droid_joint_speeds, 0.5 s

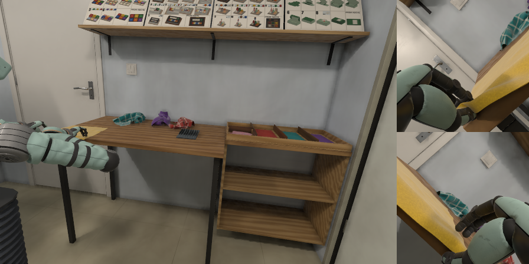R joints 69 51 -49 136 29 -114 111, 591 -111 803, 66 0 -75, 75 0 66, 31, tips 13 18 104, 18 61 105, 4 63 105. L joints 73 53 -51 135 33 -114 114, 597 112 812, 65 0 -76, -76 0 -65, 0, tips 12 -34 103, 20 -42 104, 3 -43 104. Torso joints 54. Base. Camera -320 -871 1158, 95 13 -27, 15 -99 6

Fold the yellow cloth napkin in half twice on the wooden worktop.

[0.00, -0.01, 0.00, -0.01, -0.01, 0.00, 0.00, 0.73, 0.001, 0.016, -0.003, 0.000, -0.010, -0.002, 0.000, -0.006, -0.001, 0.00, 0.00, 0.00, 0.00, 0.00, 0.00, 0.00, 1.00, 0.000, 0.000, 0.000, 0.000, 0.000, 0.000, 0.000, 0.000, 0.000, 0.000, 0.000, 0.000, 0.000]
